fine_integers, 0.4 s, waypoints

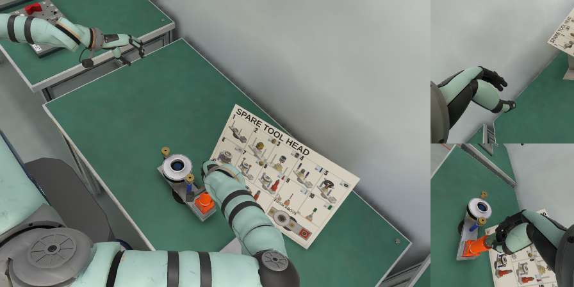R 424 -136 214, -1 -1 -100, 55 84 -1, 19, tips 12 22 104, 21 54 105, 5 55 105. L 479 289 321, 40 -20 -89, -88 18 -43, 34, tips 13 -16 105, 20 -62 106, 5 -62 105. Base. Camera 88 -429 1080, 42 36 -83, 75 -65 10
42378,-13632,21389,-8977,-30024,174,1922,1178,2249,10447,2068,5386,10540,482,5476,10490,47870,28914,32143,-17872,22611,-6159,3399,1296,-1574,10472,2005,-6242,10558,502,-6223,10547,0,0,0

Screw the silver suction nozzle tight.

42438,-13938,21337,-19606,-24471,82,449,1464,3355,10145,1932,4798,10389,548,5101,10342,47780,28713,32162,-17865,22607,-6135,3358,1306,-1565,10472,2003,-6245,10556,501,-6226,10543,7,4,4
